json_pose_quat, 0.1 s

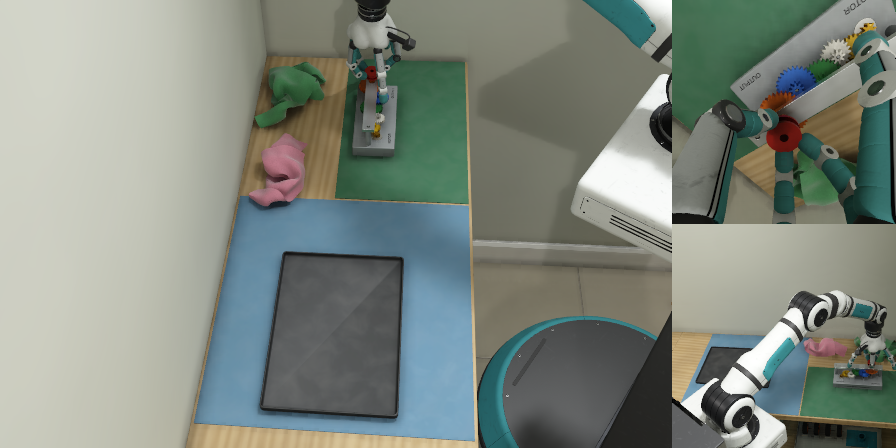R 739 -39 114, 0 0 -100, 84 55 0, 26, tips 0 -22 146, 89 -29 145, 13 17 146, -11 16 147, -89 -29 146. Camera -72 1106 1307, 40 -49 -78, -80 -60 -3
{"arm": {"position": [0.739, -0.039, 0.114], "rotation": [0.000, 0.476, 0.879, 0.000], "gripper": 0.026, "thumb": [0.000, -0.022, 0.146], "index": [0.089, -0.029, 0.145], "middle": [0.013, 0.017, 0.146], "ring": [-0.011, 0.016, 0.147], "little": [-0.089, -0.029, 0.146]}}

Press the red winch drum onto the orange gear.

{"arm": {"position": [0.740, -0.040, 0.111], "rotation": [0.001, 0.476, 0.879, 0.000], "gripper": 0.011, "thumb": [0.000, -0.014, 0.143], "index": [0.089, -0.029, 0.146], "middle": [0.009, 0.012, 0.144], "ring": [-0.007, 0.010, 0.144], "little": [-0.088, -0.029, 0.146]}}
